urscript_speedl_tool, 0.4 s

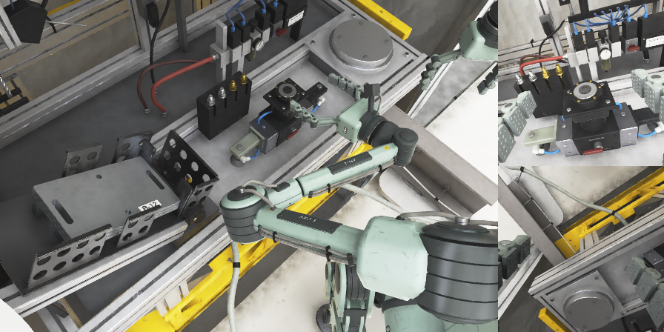R 487 661 587, 0 100 0, -100 0 4, 116. L 193 720 614, -65 21 73, 75 1 66, 116. Camera 896, 6 87 49, 100 -7 0

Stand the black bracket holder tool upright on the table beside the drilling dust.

halt
